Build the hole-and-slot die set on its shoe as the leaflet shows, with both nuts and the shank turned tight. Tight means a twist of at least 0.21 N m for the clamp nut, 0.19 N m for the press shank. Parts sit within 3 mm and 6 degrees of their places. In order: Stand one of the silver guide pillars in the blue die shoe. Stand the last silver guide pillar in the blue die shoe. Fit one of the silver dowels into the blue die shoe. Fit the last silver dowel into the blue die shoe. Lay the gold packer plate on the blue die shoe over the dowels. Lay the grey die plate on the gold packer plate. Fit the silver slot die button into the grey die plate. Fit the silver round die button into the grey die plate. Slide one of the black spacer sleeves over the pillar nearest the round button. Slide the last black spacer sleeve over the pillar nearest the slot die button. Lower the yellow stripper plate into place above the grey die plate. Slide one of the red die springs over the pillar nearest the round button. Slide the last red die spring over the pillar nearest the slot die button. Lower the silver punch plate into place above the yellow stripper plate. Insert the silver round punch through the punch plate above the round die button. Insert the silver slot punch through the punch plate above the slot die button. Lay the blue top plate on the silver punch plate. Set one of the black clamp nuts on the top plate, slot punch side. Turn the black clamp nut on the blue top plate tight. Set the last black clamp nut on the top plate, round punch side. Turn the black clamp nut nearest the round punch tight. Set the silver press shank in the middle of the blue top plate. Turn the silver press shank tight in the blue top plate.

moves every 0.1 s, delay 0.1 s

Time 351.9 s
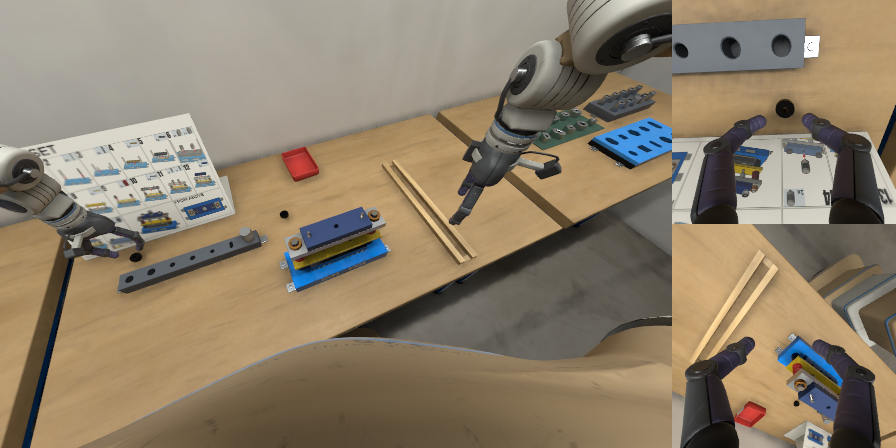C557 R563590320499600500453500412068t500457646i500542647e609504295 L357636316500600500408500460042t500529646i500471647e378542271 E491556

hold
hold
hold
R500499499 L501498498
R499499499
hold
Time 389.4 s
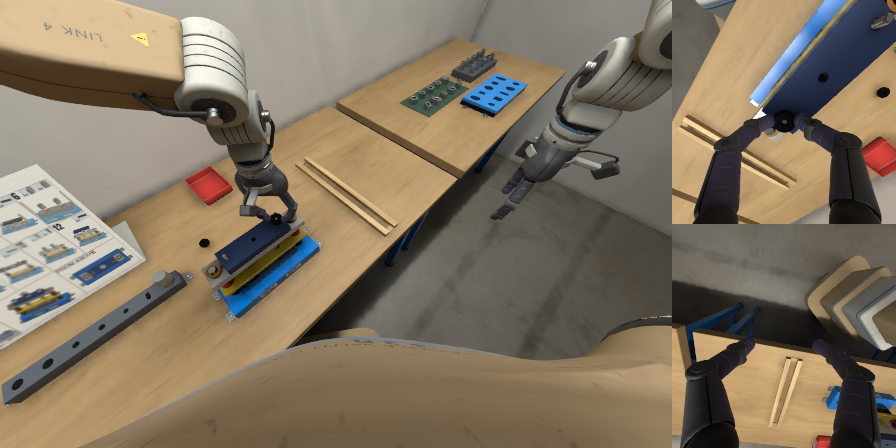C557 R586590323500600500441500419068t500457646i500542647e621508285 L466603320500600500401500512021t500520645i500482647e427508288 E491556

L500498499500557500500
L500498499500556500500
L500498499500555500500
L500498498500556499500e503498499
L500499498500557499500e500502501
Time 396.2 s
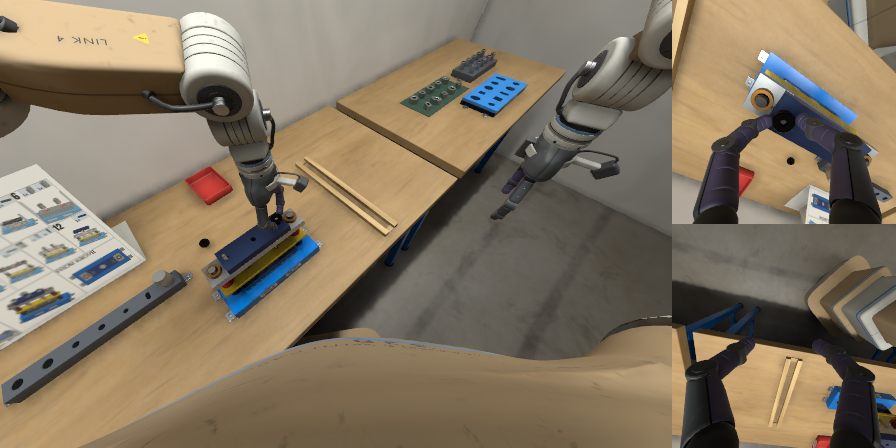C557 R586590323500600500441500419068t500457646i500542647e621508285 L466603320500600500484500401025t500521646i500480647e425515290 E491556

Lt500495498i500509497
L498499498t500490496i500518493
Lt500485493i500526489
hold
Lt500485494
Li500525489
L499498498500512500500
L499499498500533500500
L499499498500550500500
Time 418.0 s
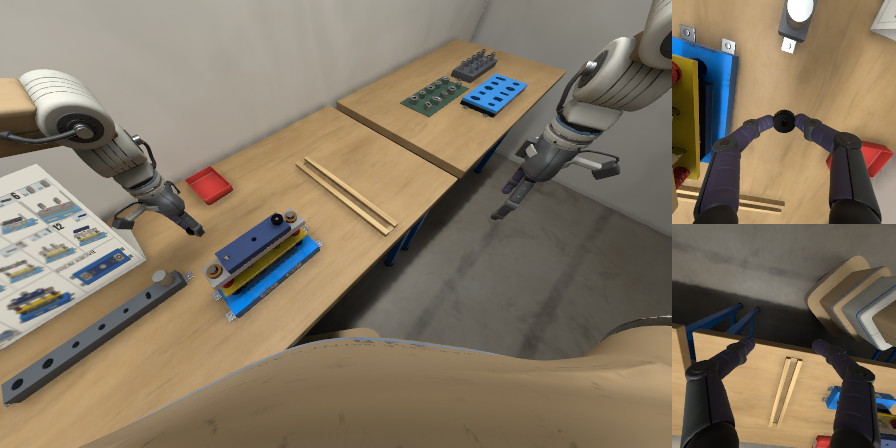C557 R586590323500600500441500419068t500457646i500542647e622508285 L412615320500600501408499540021t500519645i500482646e386524277 E491556

L529477477499467499500e509477500
L529478476499467499500e509479500
L529479477499467499500e512480501
L529479477499467499500e512479500
L528479477499467500500
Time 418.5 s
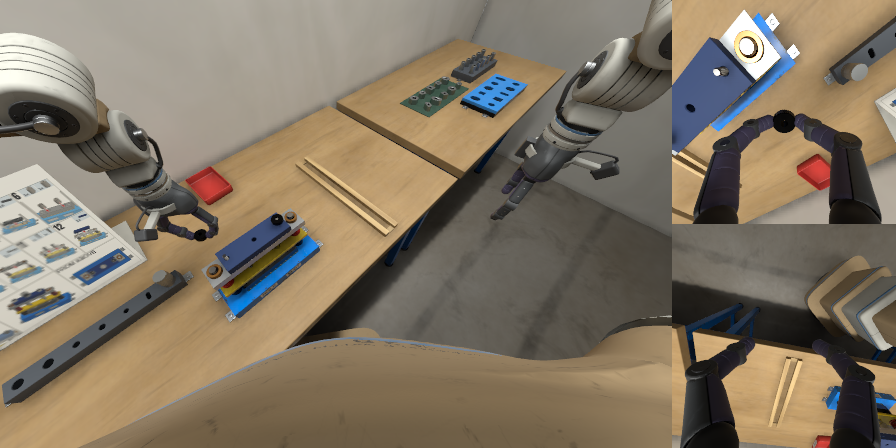C557 R586590323500600500441500419068t500457646i500542647e622509285 L428602308500600501403500477021t500519645i500482646e391510276 E491556

L528479477499468500500e514484502
L526485479499471499500e515484501
L522491481499475499500
L513501488500484499500
L505507494500493499500
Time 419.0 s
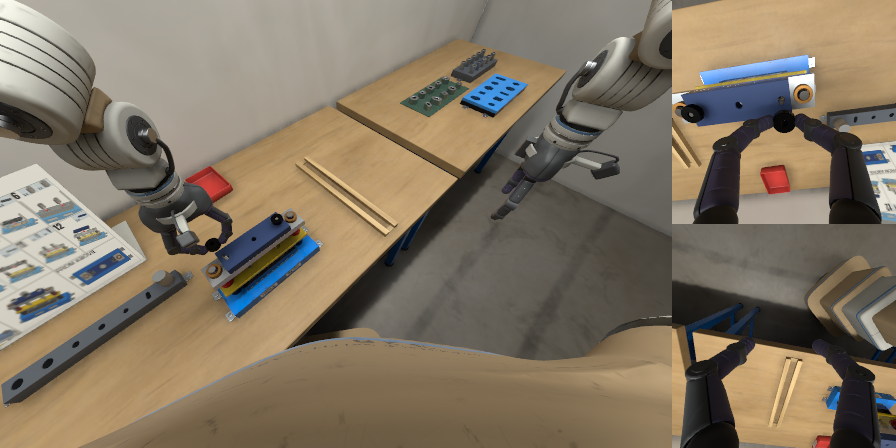C556 R586590323500600500441500419068t500457646i500542647e621508285 L441595298500600500426500432021t500519645i500482646e396504277 E491556

L500507498
hold
hold
L500498498500500500500
hold
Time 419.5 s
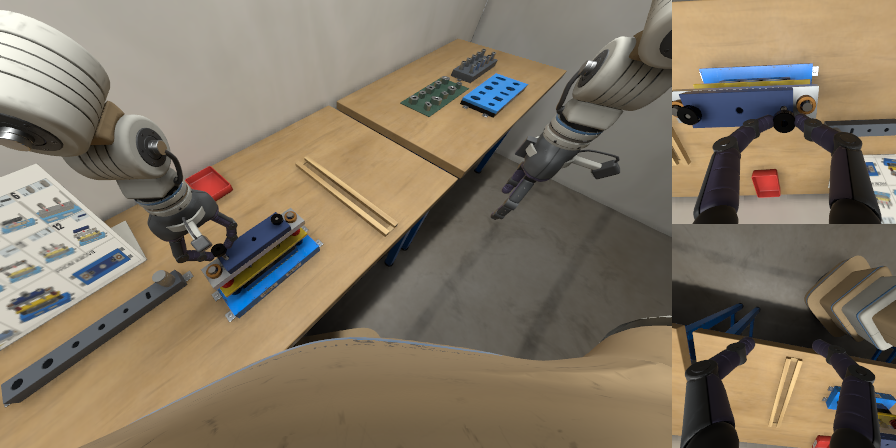C557 R586590323500600500441500419068t500457646i500542647e622508285 L442598298500600500428500430021t500519645i500482646e396506278 E491556

hold
hold
hold
L498500499
hold
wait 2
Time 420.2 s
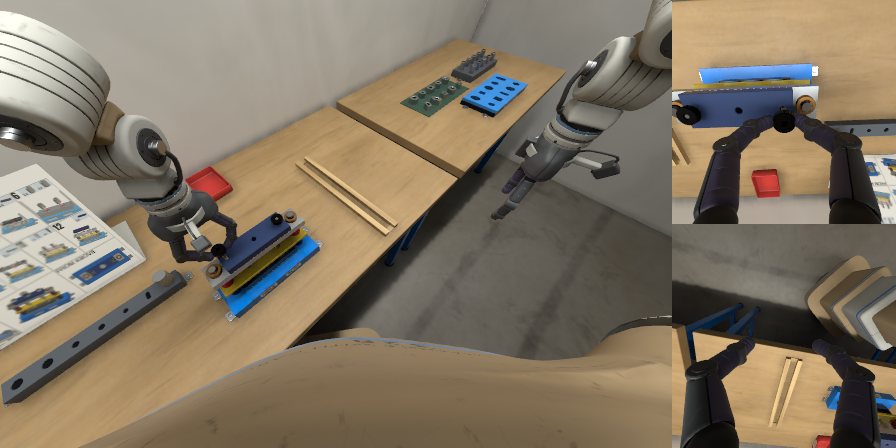C556 R586590323500600500441500419068t500457646i500542647e622508285 L442598298500600500429500430021t500519645i500482646e396506278 E491556

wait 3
L500502499
L500504499
L500506499
L500505499
L499505499
L499505499
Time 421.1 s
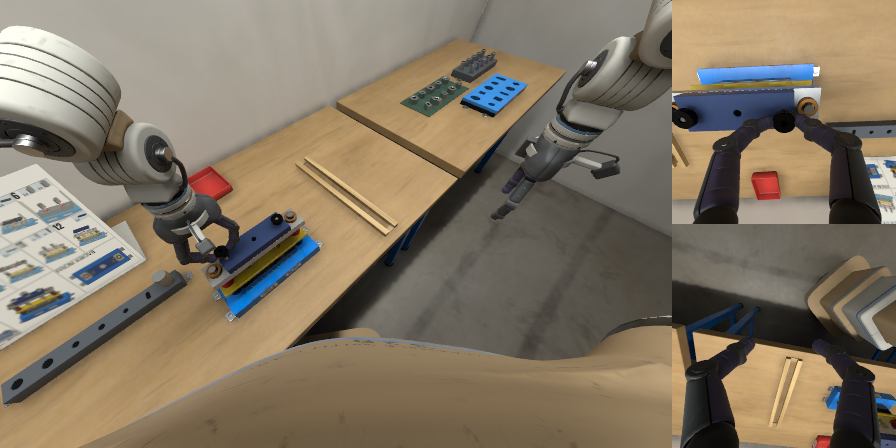C557 R586590323500600500441500419068t500457646i500542647e622508285 L442600298500600500428500430021t500519645i500482646e397508279 E491556

L499505499
L499504499
hold
hold
L499500500500522500500
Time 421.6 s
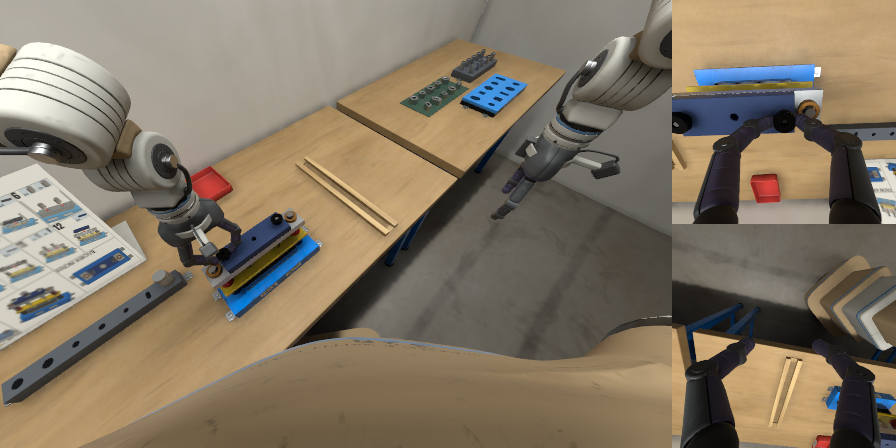C556 R586590323500600500441500419068t500457646i500542647e621508285 L442603298500600500428500430021t500520645i500482646e397509280 E491556

L499500500500544500500e503495500
L499500499500556500500
L499500499500557500500
L499500500500557500500
L499500500501557500500e505496500
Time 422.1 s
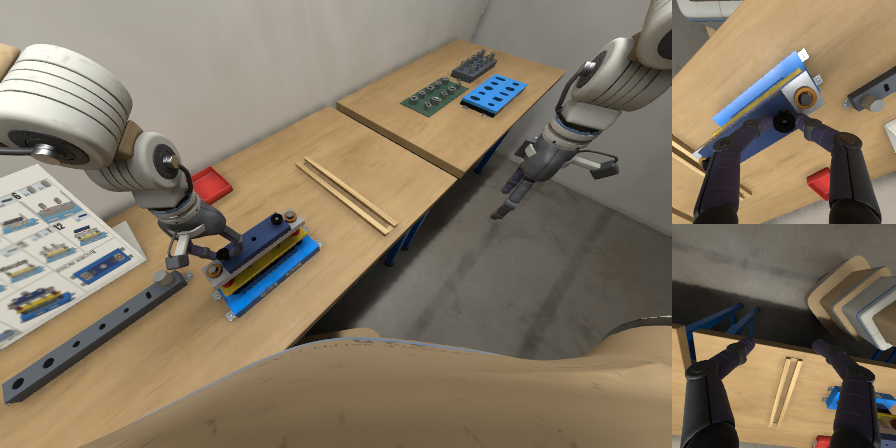C556 R586590323500600500441500419068t500457646i500542647e621508285 L442603298500600499400500492021t500520645i500482646e398508280 E491556

L499500500501557500500
L499500500500557500500
L499500500500556500500e504495500
L499500500500557500500
L499500500501558500500
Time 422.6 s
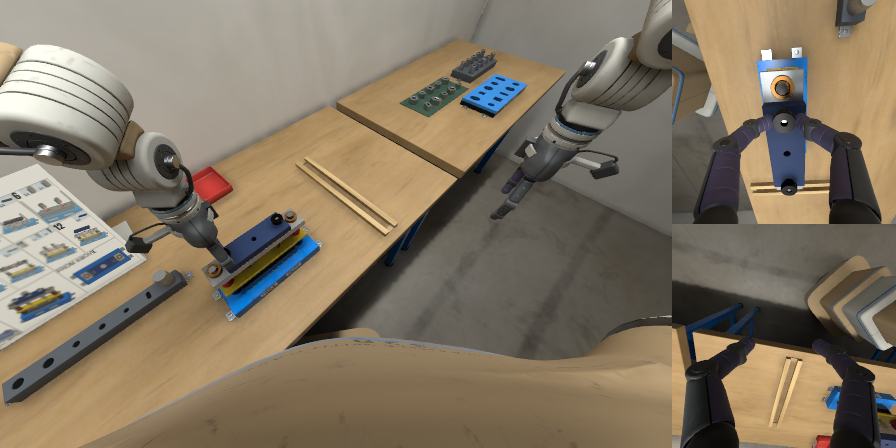C556 R586590323500600500441500419068t500457646i500542647e621508286 L442603298500600499440500580021t500519645i500482646e399505280 E491556

L500500500500558500500e504495499
L500500500500558500500
L500500500500558500500
L500500499500558499500e503495499
L499500499500557499500
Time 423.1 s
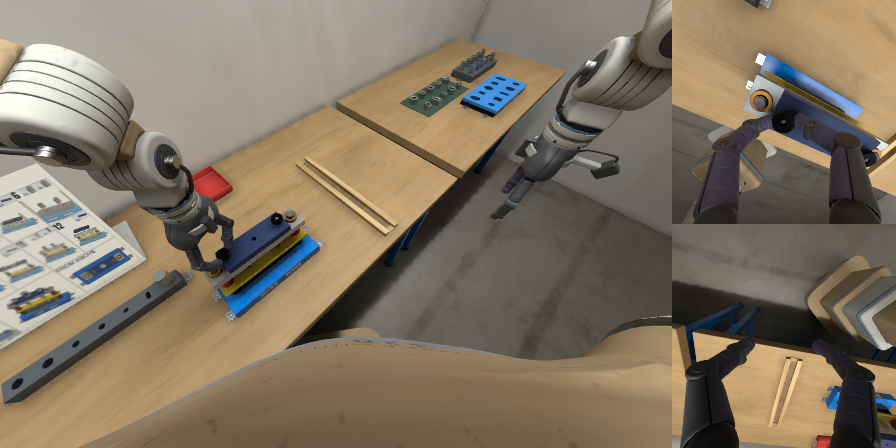C556 R586590323500600500441500419068t500457646i500542647e621508285 L442603298499600500536501593021t500518645i500481646e401502279 E491556

L500500499501557500500
L500500499501557500500
L499500499500556500500e504495499
L499500499500557499500
L500500499500558500500e499502501
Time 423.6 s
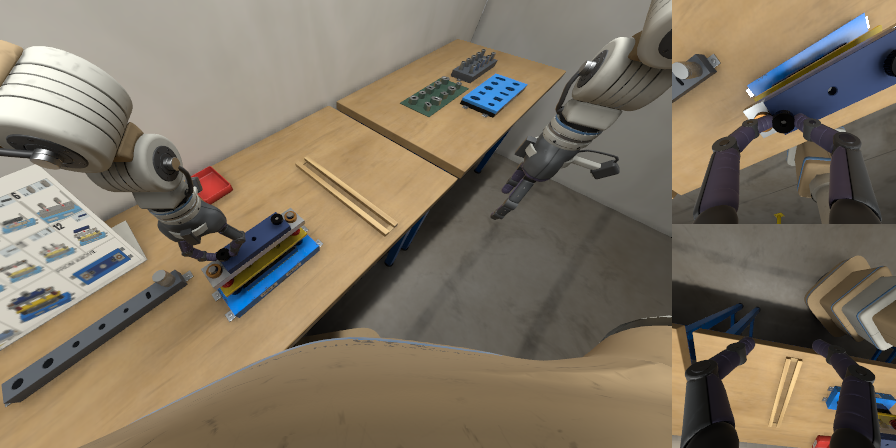C556 R586590323500600500441500419068t500457646i500542647e622508285 L442603298499600500598501520021t500519645i500481646e403500278 E491556

L499500499500558500500
L499500500500557500500
L499500499500556500500
L499500499500558500500
L499500499500554500500
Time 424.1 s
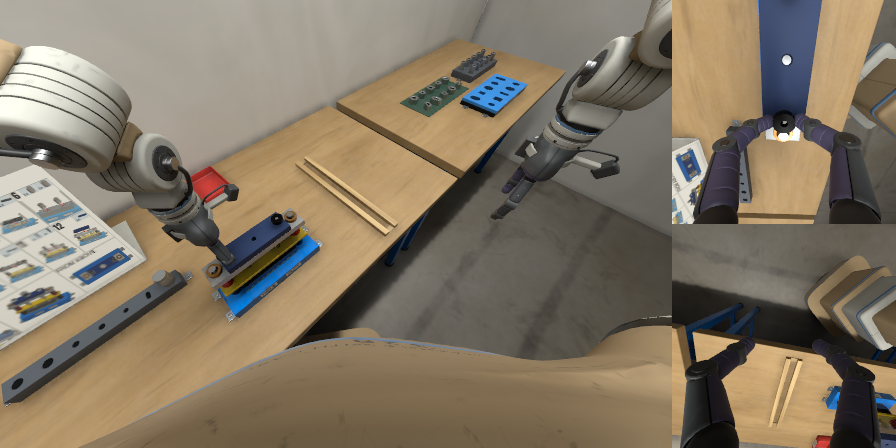C556 R586590323500600500441500419068t500457646i500542647e621508285 L442603298500600500569500428021t500519645i500482646e403499278 E491556

L499500500500535500500
hold
Li500522491
hold
Lt500488495i500517494
L499500499t500496499i500506499
L499500498500497500500t500501500i500499500
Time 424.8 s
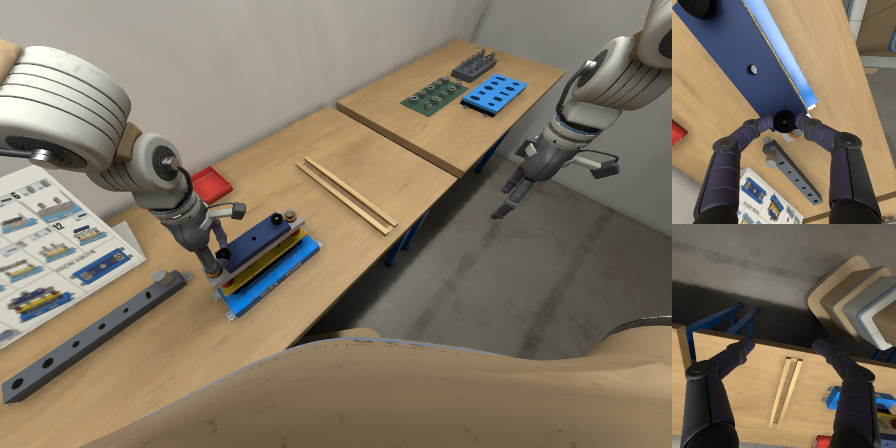C556 R586590323500600500441500419068t500457646i500542647e621508285 L442603298500600500525500403021t500520645i500482646e403499278 E491556

L499500498500477500500t500503500i500497500e500501501
L499500498500456500500t500504500i500495500
L500499498500443500500t500505500i500493500
L500499498500442500500e497505502
L499499498500441500500i500497500
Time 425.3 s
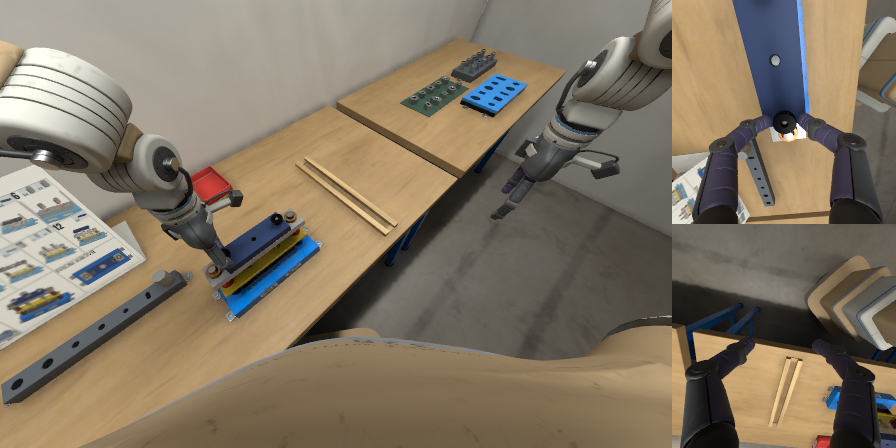C557 R586590323500600500441500419068t500457646i500542647e621508285 L442603298500600500569500428032t500525646i500477646e403500278 E491556

L499499498501442500500
L499498499501443500500e497504501
L499499499500441500500
L499499499500442500500
L500499498500441500500e498505502
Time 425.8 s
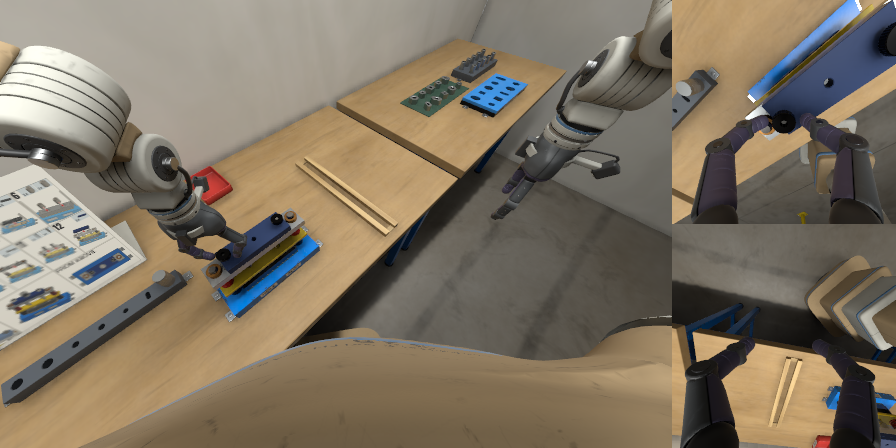C556 R586590323500600500441500419068t500457646i500542647e622508285 L442603298500600500597500523037t500527646i500474646e401502278 E491556

L499499498500441500500
L499499499500442500500
L499499499500441500500
L499499499500441500500e500504502
L499499498500442500500
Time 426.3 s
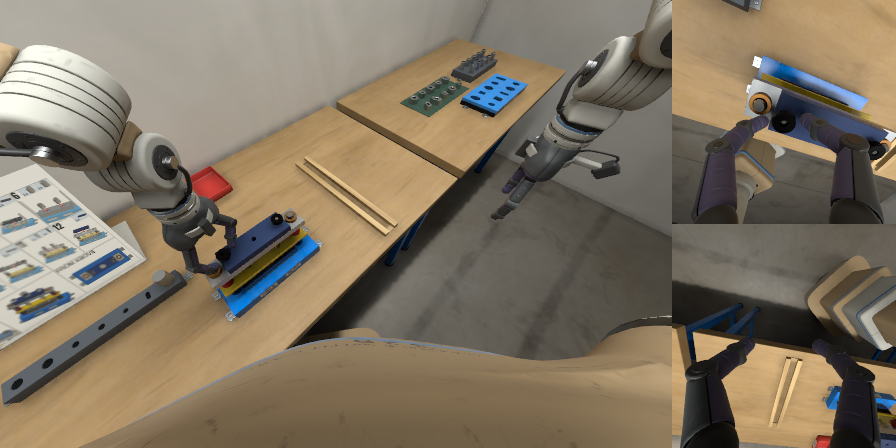C556 R586590323500600500441500419068t500457646i500542647e622508285 L442603298500600500528500596037t500527646i500474646e399505279 E491556

L500499499500442500500
L500499499500442500500
L499499499500442500500e499504501
L499499498500442500500
L499499498500441500500
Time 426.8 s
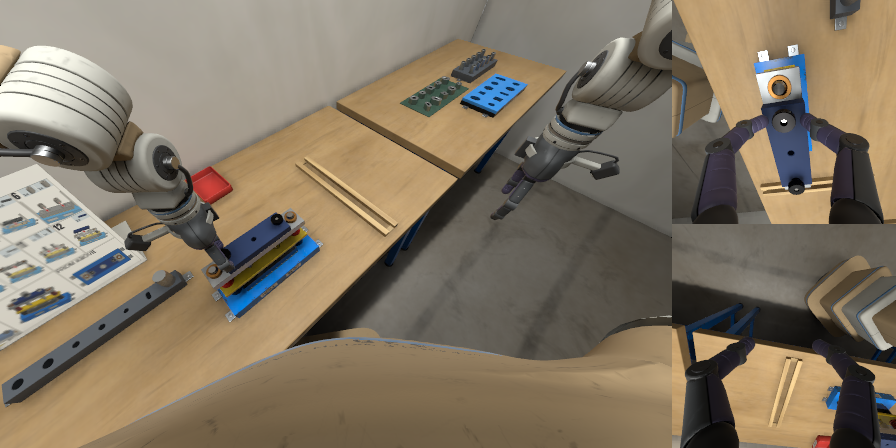C557 R586590323500600500441500419068t500457646i500542647e622508285 L442603298500600500432500573037t500527646i500474646e398508280 E491556

L499499498500441500500
L499499499500441500500e500504502
L499499499500442500500
L500498499500442500500
L499499499500441500500
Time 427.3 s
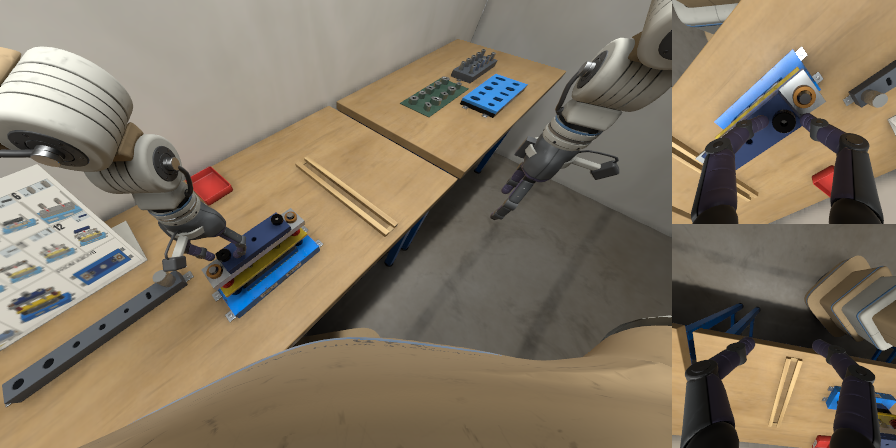C556 R586591323500600500441500419068t500457646i500542647e622509285 L442603298500600500403500477037t500527646i500474646e397510280 E491556

L499499499500441500500e499504501
L499499499500442500500
L500498498500446500500
L499499498500465500500
L499499499501486500500
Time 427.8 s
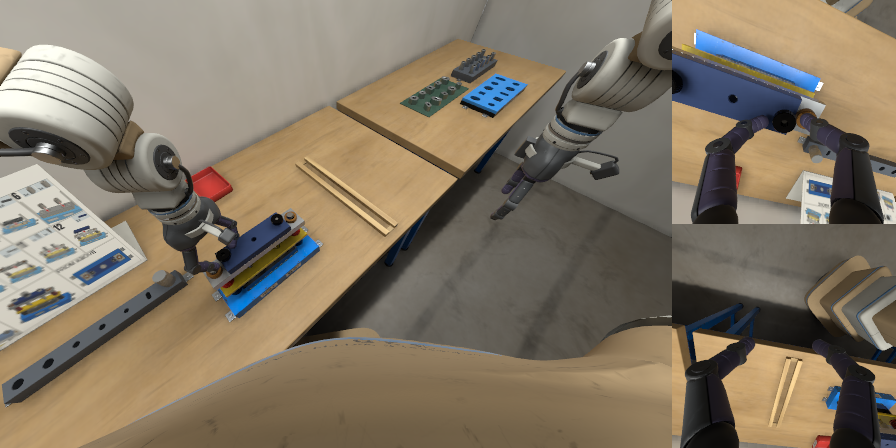C557 R586591323500600500441500419068t500457646i500542647e622508285 L442603298500600500476500403037t500527646i500474646e396513281 E491556

hold
L500499498500500500500
hold
Lt500495500i500505500
Lt500499500i500502500
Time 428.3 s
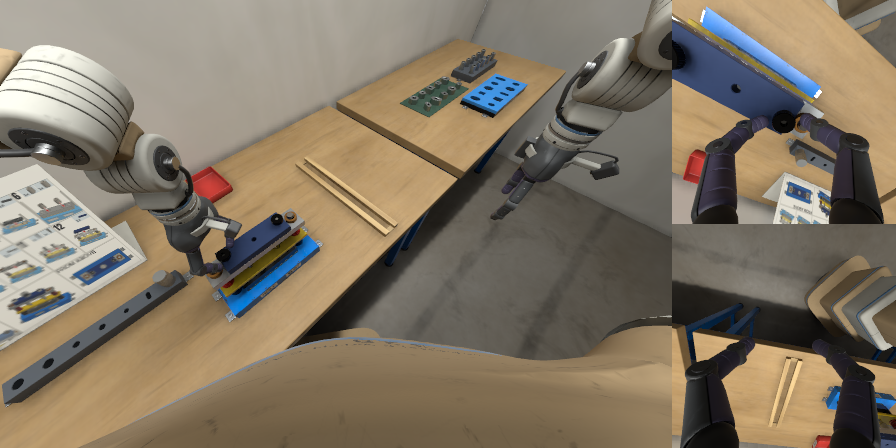C556 R586591323500600500441500419068t500457646i500542647e622509285 L442603298500600500481500402037t500527646i500474646e396513281 E491556

Lt500494499i500509498
Lt500496500i500504500
Li500503501
Lt500501500i500500501
Lt500495498i500510497
Lt500488496i500519493
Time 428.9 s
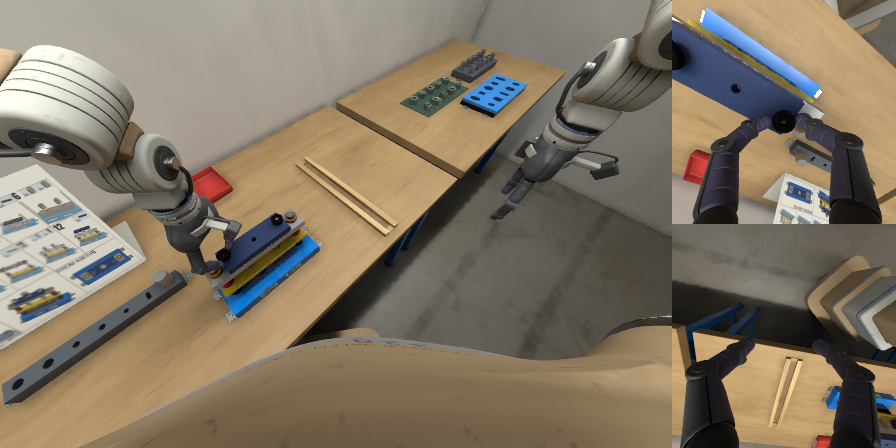C557 R586591323500600500441500419068t500457646i500542647e622509285 L442603298500600500481500402025t500521645i500480647e396513281 E491556

Lt500490497i500515494
Lt500489497i500516494
L499499498500504500500
L499499499500523500500t500489496i500517493
L499499499500544500500t500489496e502495499
L499499499500556499500
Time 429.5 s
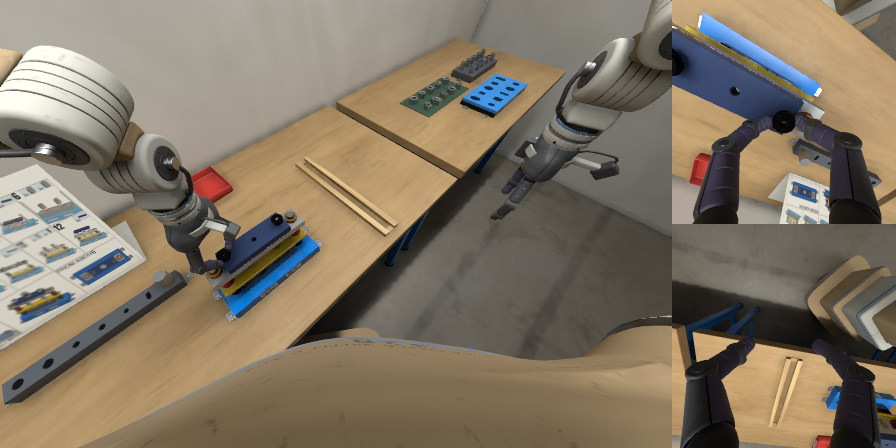C557 R586591323500600500441500419068t500457646i500542647e622508285 L442603298500600500469500405022t500520645i500481646e396513281 E491556

L499499499500558499500t500487495i500519492
L499499499500558500500t500485494i500522491e502495500
L499499499501560500500
L499499499501558500500
L500499499500557500500e503496500
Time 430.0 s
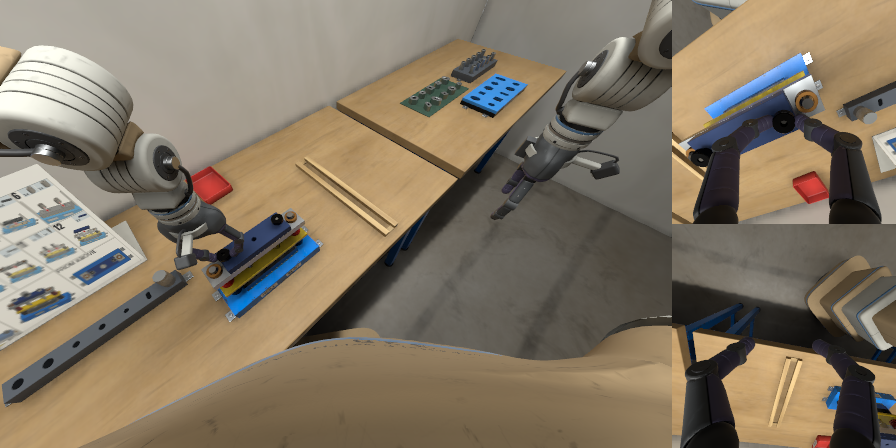C556 R586590323500600500441500419068t500457646i500542647e622508285 L442603298500600500402500478021t500519645i500481646e397510280 E491556

L500499499500557500500
L500499499500559500500e503493499
L500499499500558500500
L500499499500559500500
L500499499500559500500
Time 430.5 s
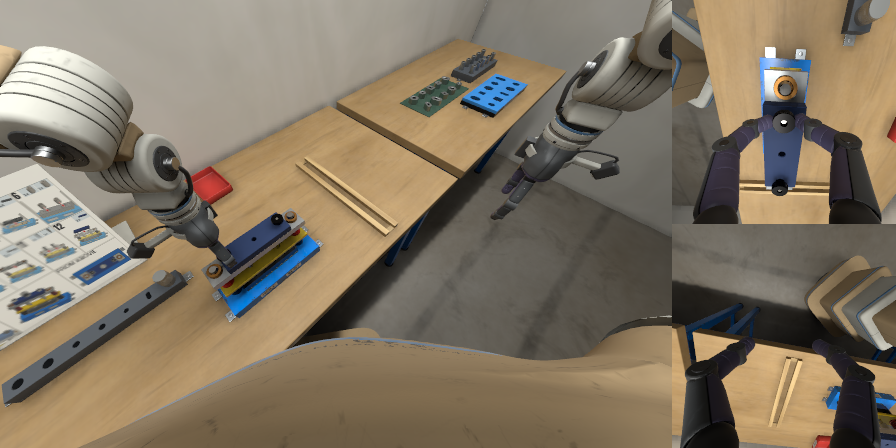C556 R586590323500600500441500419068t500457646i500542647e622508285 L442603298500600500431500572021t500519645i500481646e398507280 E491556

L499499498500558500500e503494499
L499499498500559500500
L500499498500558500500
L500499498500558500500
L499499499500558499500e502494498
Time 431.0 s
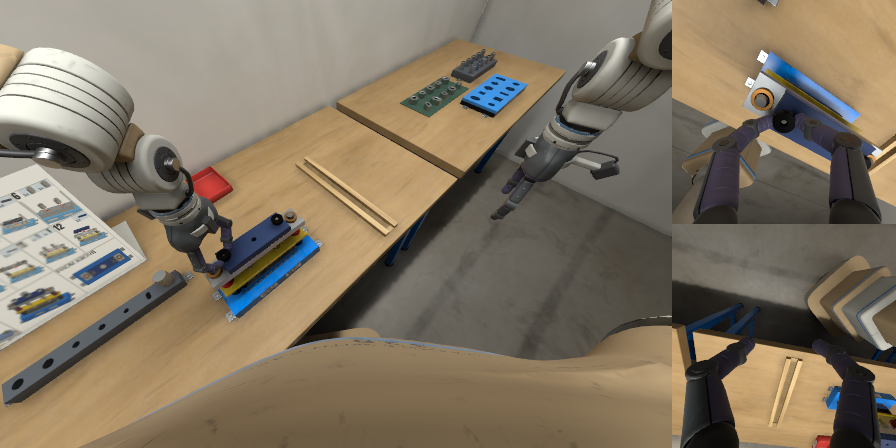C557 R586590323500600500441500419068t500457646i500542647e622508285 L442603298499600500529500596021t500519645i500481646e399505279 E491556

L499499499500559499500
L500498498500559500500
L500499498501559500500
L499499499500558500500
L499499499500557500500e504494499
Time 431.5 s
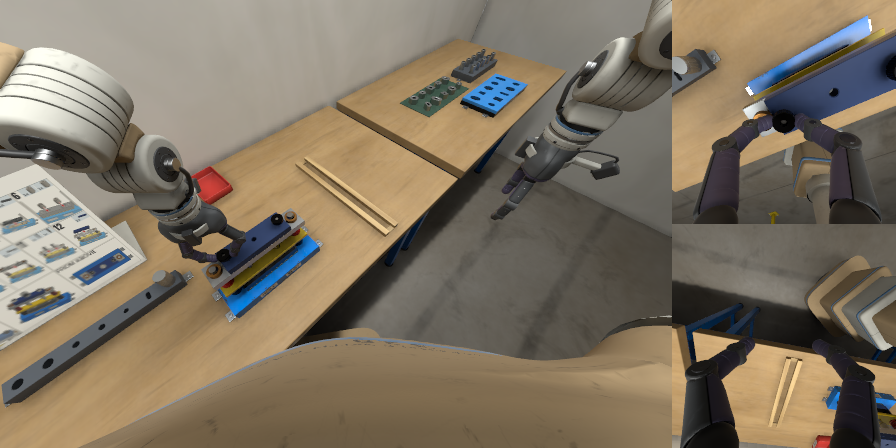C557 R586590323500600500441500419068t500457646i500542647e622508285 L442603298500600500597500523021t500519645i500481646e401503279 E491556

L500499498500558500500
L499499498500559500500
L499499499500559499500
L499499499500559499500e504495498
L499499498500555500500
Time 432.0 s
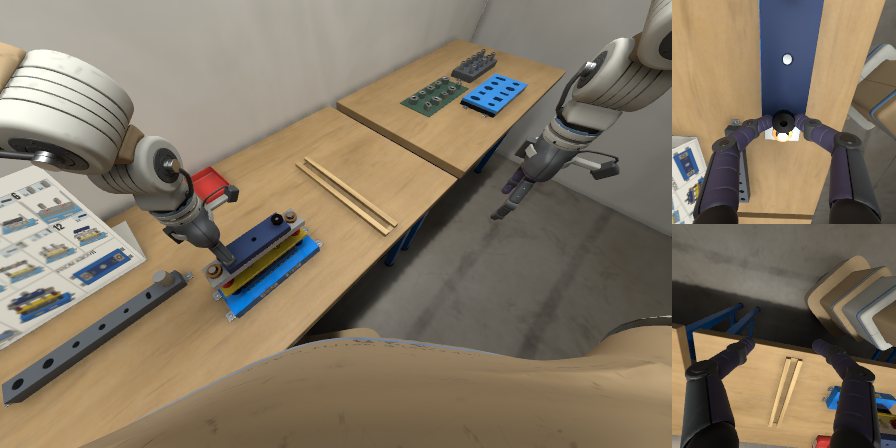C557 R586591323500600500441500419068t500457646i500542647e622508285 L442603298500600500570500429021t500519645i500481646e402500278 E491556

L499499498500535500500
hold
Lt500488496i500519493
L500499499500500500500t500493498i500512497
Lt500495498i500509497
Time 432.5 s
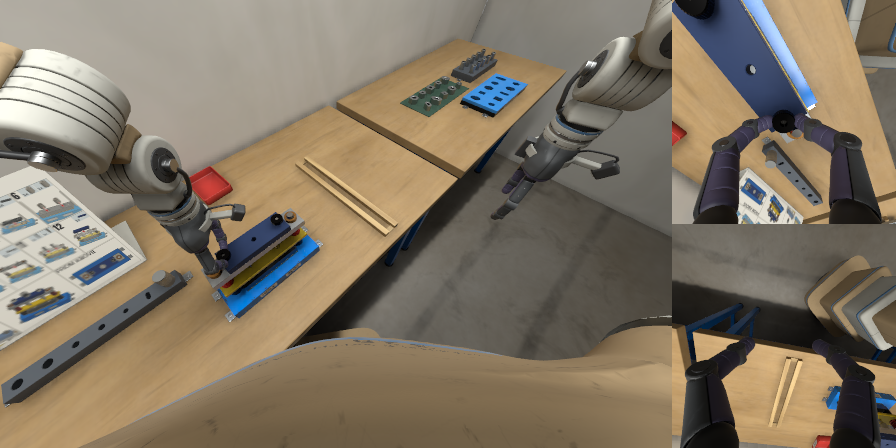C557 R586590323500600500441500419068t500457646i500542647e622508285 L442603298500600500524500403021t500519645i500481646e403498277 E491556

Lt500494498
L499499498t500495499i500507498
Lt500498500i500503500
L500499498t500501500i500499500
Lt500503500i500497500
Lt500505500i500496500
Lt500505500i500495500
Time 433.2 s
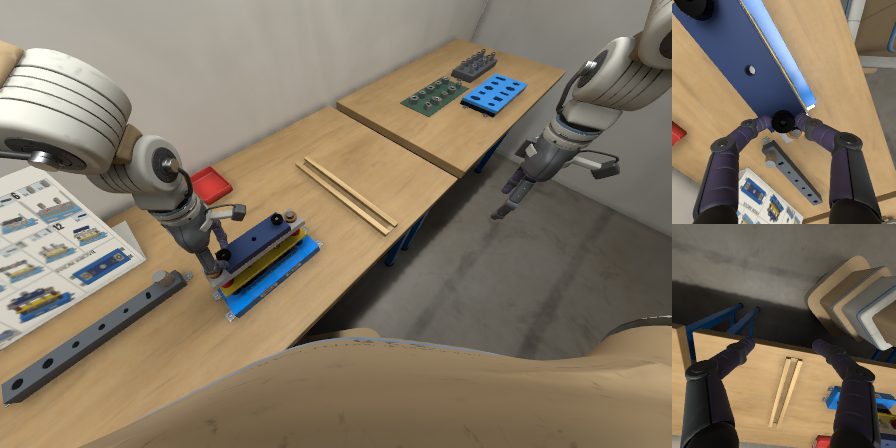C557 R586590323500600500441500419068t500457646i500542647e622508285 L442603298500600500524500403028t500522646i500478647e404498277 E491556

hold
Lt500502500
L499499499500496500500
L499499499500477500500
L499499499500456500500
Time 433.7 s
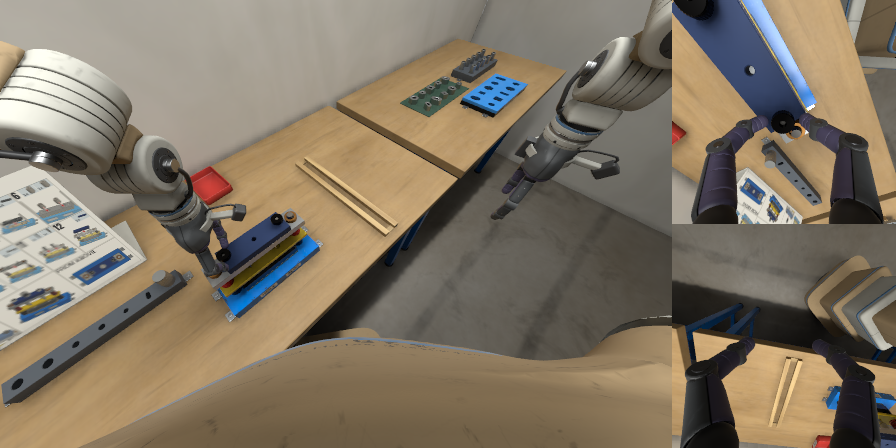C556 R586590323500600500441500419068t500457646i500542647e622508285 L442603298500600500526500403036t500526646i500473647e404498278 E491556

L499499498501444500500
L499499498501442500500e498505502
L499499498500441500500
L499498499500441500500
L499498499500442500500e498504501
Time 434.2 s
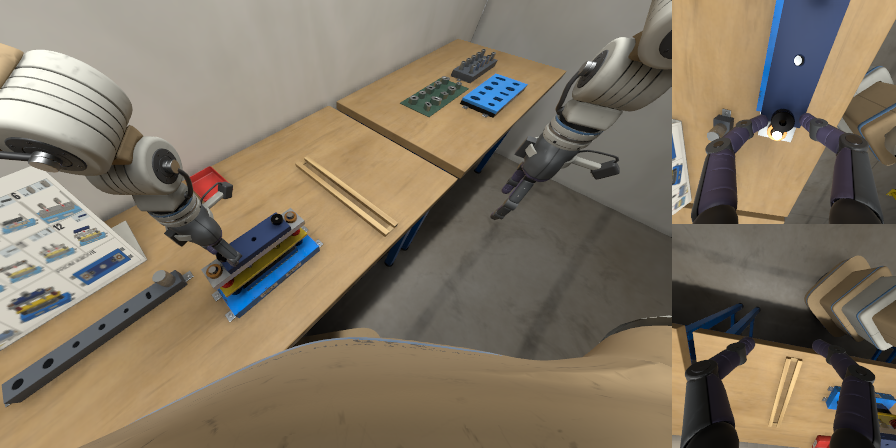C556 R586590323500600500441500419068t500457646i500542647e622508285 L442603297500600500593500463037t500526646i500473647e402501278 E491556

L499499499500441500500
L500499499500442500500
L500499499500442500500
L499499499500442500500e499504502
L499499498500442500500
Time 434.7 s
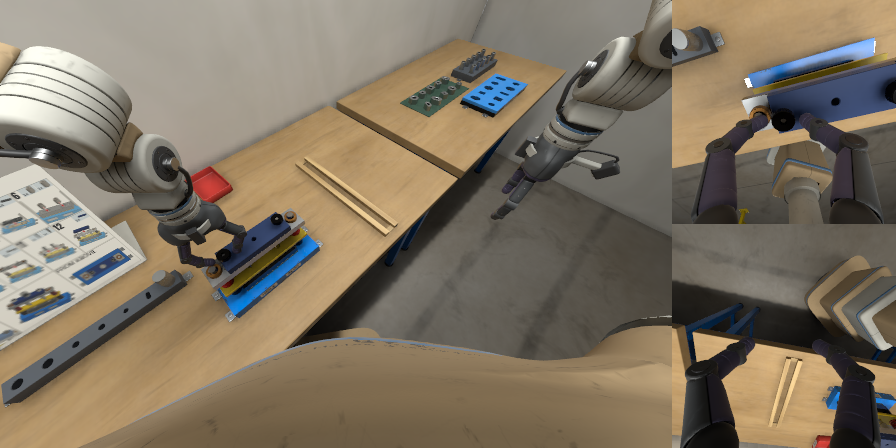C556 R586590323500600500441500419068t500457646i500542647e622508285 L442603298500600500579500561037t500526646i500473647e400504279 E491556

L499499498500441500500
L499499498500441500500
L499499499500442500500e499504501
L499499499500442501500
L500499499500441500500
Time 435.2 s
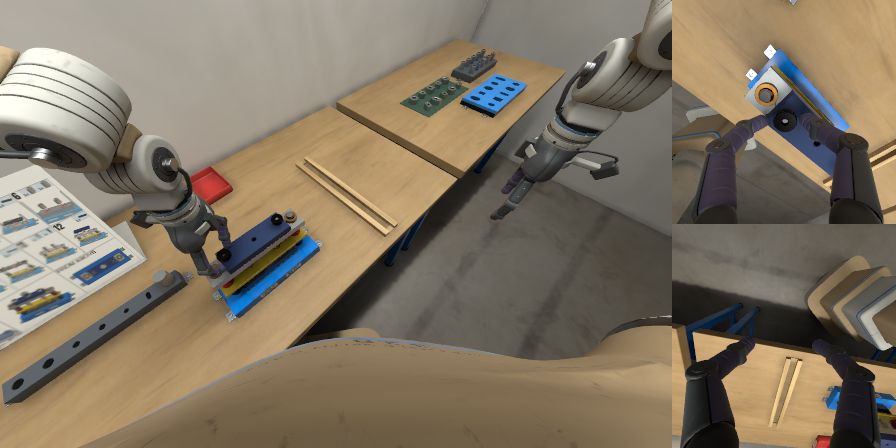C556 R586591323500600500441500419068t500457646i500542647e622508285 L442603297500600500487500599037t500526646i500473647e398506279 E491556

L500499499500442500500
L499499498500441500500e499504501
L499499498500441500500
L499499498500442500500
L499499499500442500500
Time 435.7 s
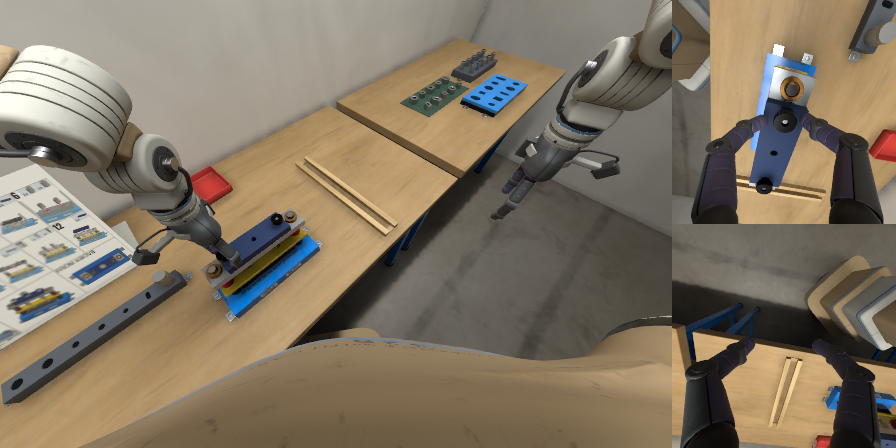C557 R586590323500600500441500419068t500457646i500542647e622508285 L442603297500600500404500529037t500526646i500473647e397509280 E491556

L499499499500441500500e499505502
L499499499500442500500
L500498499500441500500
L499499499500441500500e499504501
L499499499501442500500
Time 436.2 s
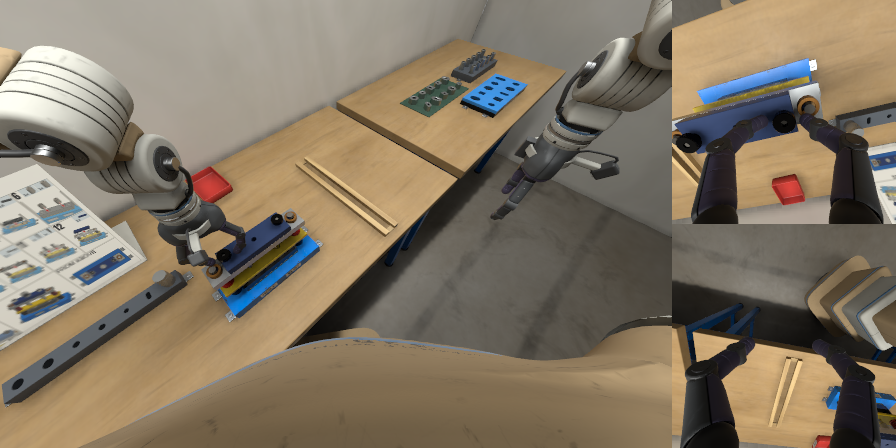C556 R586590323500600500441500419068t500457646i500542647e622508285 L442603298500600500421500439037t500526646i500473647e397511280 E491556

L499499499501446500500
L499499498500465500500
L499499498500485500500
hold
hold
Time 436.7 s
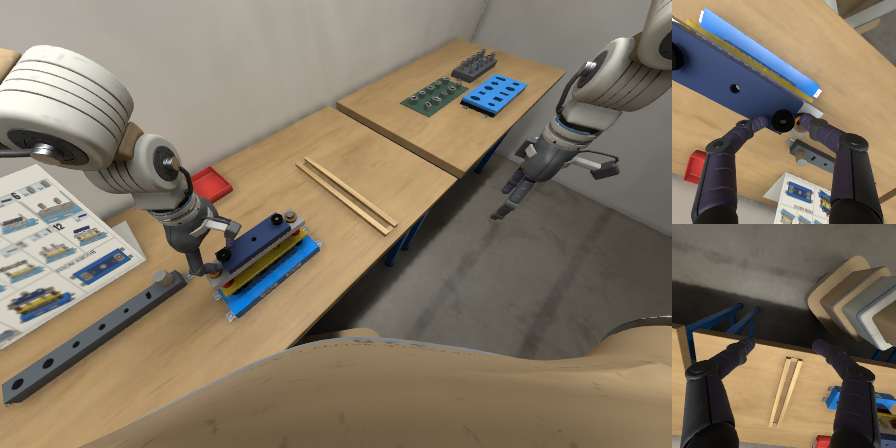C557 R586590323500600500441500419068t500457646i500542647e622508285 L442603297500600500481500402037t500526646i500473647e396513281 E491556

Lt500495500i500507499
Lt500499500i500503499
Lt500494498i500511497
Lt500496500i500504500
Li500498501
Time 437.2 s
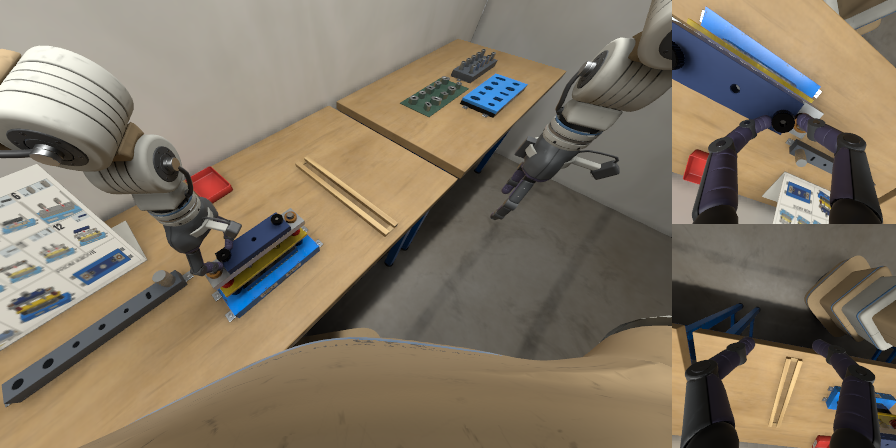C557 R586590323500600500441500419068t500457646i500542647e622508285 L442603298500600500481500402026t500522645i500479646e396513281 E491556

Lt500501501i500501500
Lt500495498i500511496
Lt500489496i500520493
Lt500486495i500523491
hold
L499498498500504500500t500486494i500523491
L498499498500523500500
L498499498500544499500t500486495e501495498
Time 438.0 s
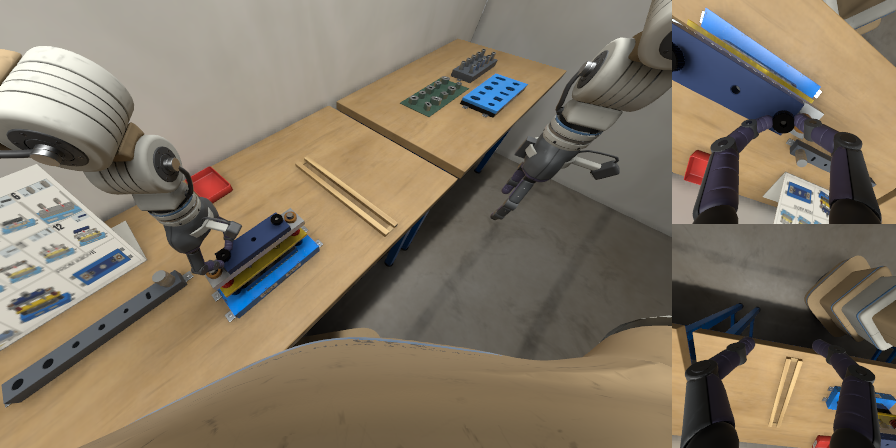C557 R586590323500600500441500419068t500457646i500542647e621508285 L442603297500600500479500402022t500519645i500480646e396513281 E491556

L499498498500555499500t500488496i500521492
L499498499500559500500t500487495i500523491
L499499499500559500500
L499499499500558500500e504495500
L499499499500559500500t500486494
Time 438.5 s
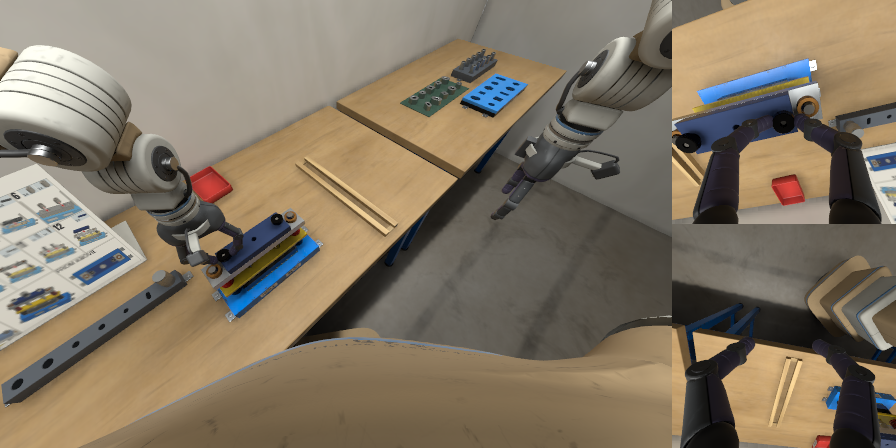C557 R586590323500600500441500419068t500457646i500542647e622508285 L442603297500600500410500457022t500519645i500481646e396511280 E491556

L500499499501559500500
L500499499500559500500
L500499499500559500500e504495500
L500499499500558500500
L500499498500559500500
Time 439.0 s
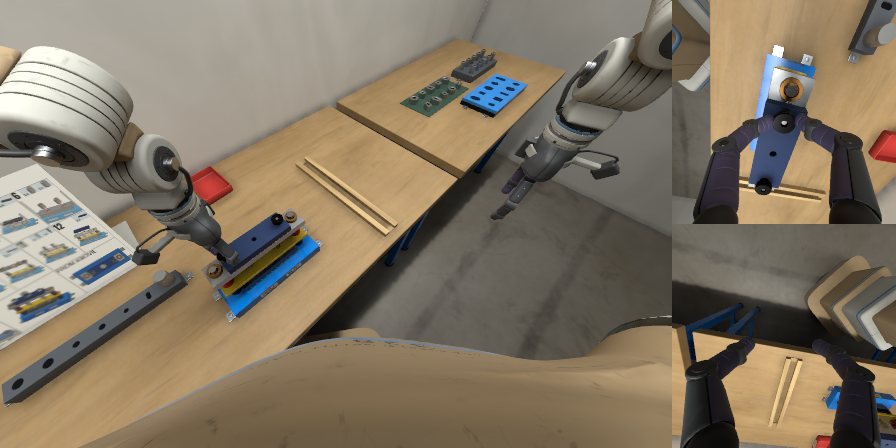C556 R586590323500600500441500419068t500457646i500542647e622508285 L442603298500600500424500565022t500520645i500482646e398508280 E491556

L500499498500559500500e503494499
L500499498500559499500
L500499498500559499500
L500499498500559500500
L500499498500558500500e505494500
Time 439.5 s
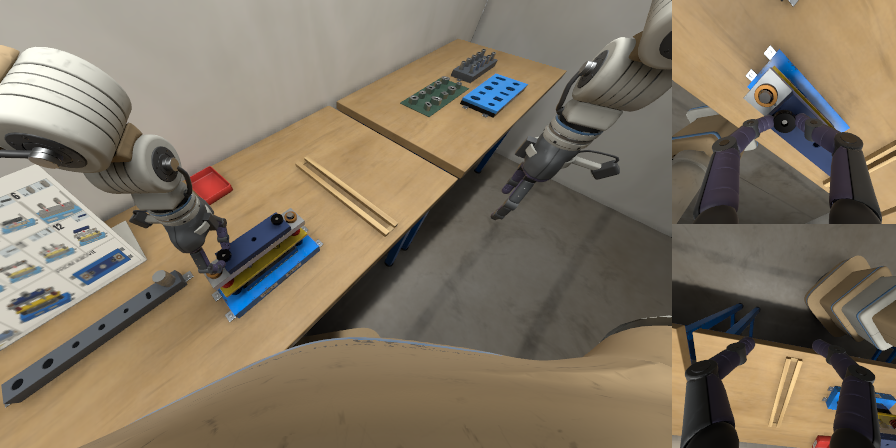C557 R586590323500600500441500419068t500457646i500542647e622508285 L442603297500600500508500600022t500520645i500482646e399506279 E491556

L500499498500559500500
L500499498500559500500
L500499498500559500500
L500499498500559499500e503495498
L500499498500558499500
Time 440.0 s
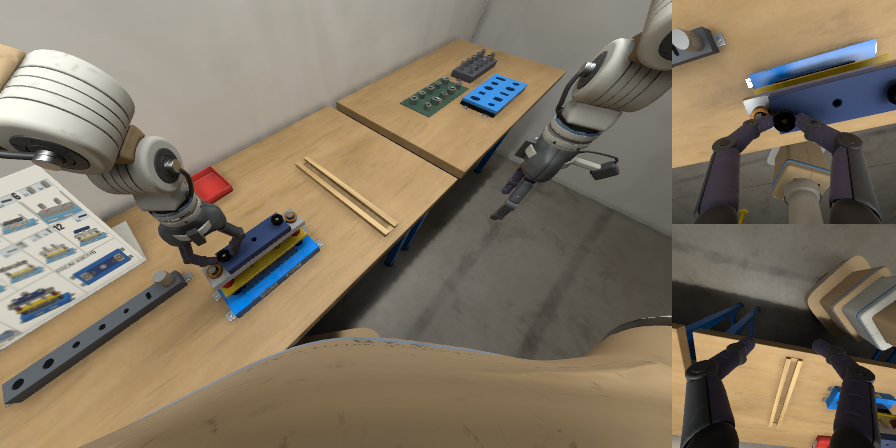C557 R586591323500600500441500419068t500457646i500542647e622509285 L442604297499600500590501544021t500520645i500482646e401503279 E491556

L500498498500558500500
L500498498500559500500
L500499498500559499500e503495499
L500499498500558499500
L500499498500558500500
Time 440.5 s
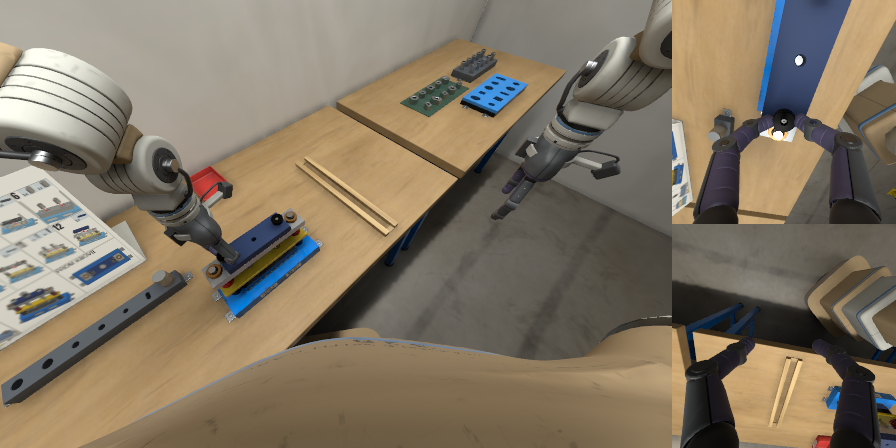C557 R586590323500600500441500419068t500457646i500542647e622508285 L442603297500600500583500444021t500519645i500482646e402500278 E491556

L500499498500555500500
L500499498500536500500
L500499498500514499500
hold
hold
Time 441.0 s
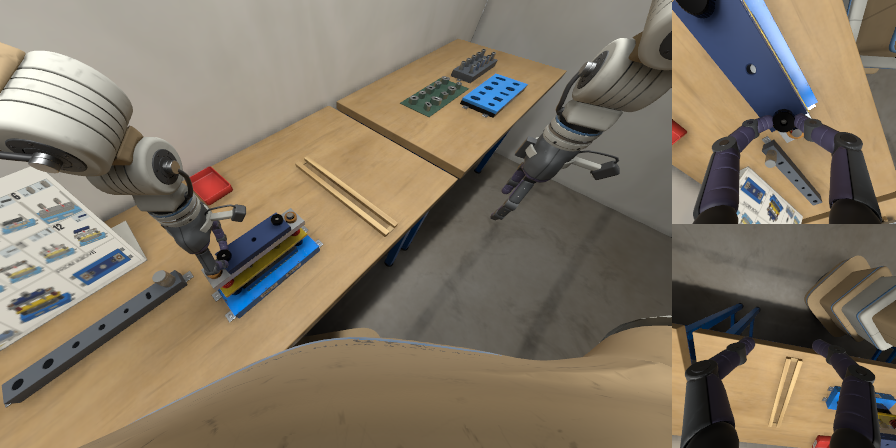C557 R586591323500600500441500419068t500457646i500542647e622508285 L442604298500600500524500403021t500519645i500481646e403499277 E491556

L500499498500500500500t500489497i500517494
L501499498500496500500t500496499i500506498
L501498498500476500500t500501500i500499500
L500499499500455500500t500503500i500497500e500504502
L500499499500443500500t500505500i500497500
